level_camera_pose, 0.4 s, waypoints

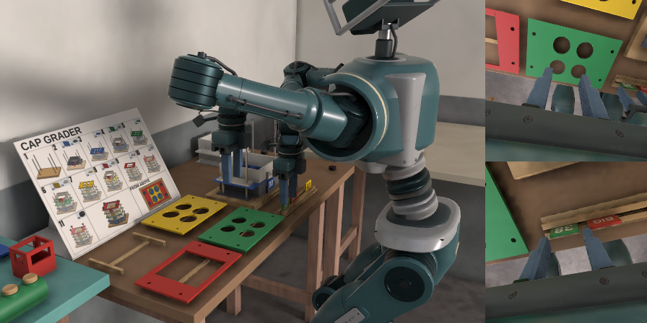R 125 536 1268, 0 100 0, 50 0 87, 46. L -27 423 1137, 0 100 0, 51 0 86, 37. Base. Camera 584, 0 32 95, 100 0 0
R531634567500600500550500587046 L493606534500600500551500586037 B500500500

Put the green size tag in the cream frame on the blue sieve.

R531637567500600500550500587046 L493606534500600500549500587037
